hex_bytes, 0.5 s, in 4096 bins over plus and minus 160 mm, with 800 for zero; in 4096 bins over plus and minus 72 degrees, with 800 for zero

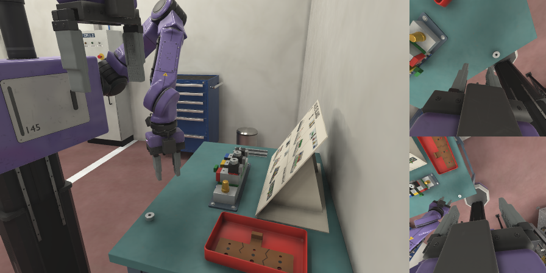R -138 43 369, 0 100 0, -47 0 -88, 94. L -111 337 616, 0 100 1, -91 0 -41, 42. Base. Camera 468, -1 35 94, 100 2 0

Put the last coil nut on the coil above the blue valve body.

80080080080080080000081AA6A9E38028003D08C5800800800
